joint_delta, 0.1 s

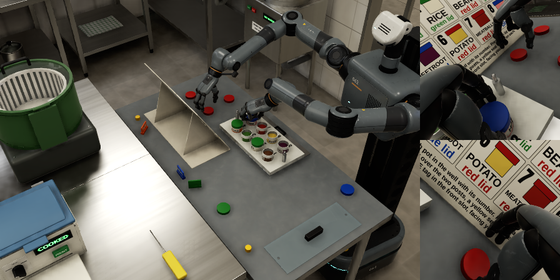R joints 43 97 -54 99 100 -39 -3, 586 -470 48, 0 0 -100, 96 26 0, 66, tips 16 6 124, 27 88 125, 6 88 125, -13 40 67. L joints 100 11 -83 79 -118 55 -94, 459 -289 63, -5 -27 -96, -94 33 -5, 43, tips 17 -15 123, 26 -75 124, 6 -75 124, -14 -43 56. Torso joints 582. Base. Camera 1240 1019 1349, -29 -67 -68, -90 43 -3

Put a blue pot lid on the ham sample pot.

R500500500499500500500501t500500500i500500500m500500500r500500500 L499500500499500499499505t501503500i500497500m500497500r500501501 B500500500
